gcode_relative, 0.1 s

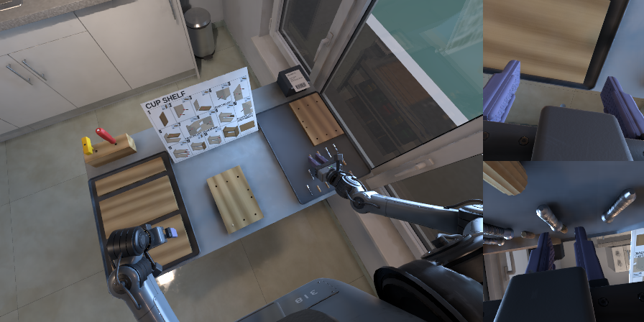R 366 -446 27, 82 -1 -57, 0 100 0, 26. L 300 242 150, 0 0 -100, 0 -100 0, 94. Base. Camera 209 -21 902, 30 -13 -94, -40 -92 0

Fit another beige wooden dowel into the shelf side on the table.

T1 G91 G1 X1.0 Y0.9 Z-0.7 A0.1 B0.2 C0.2 S26.1
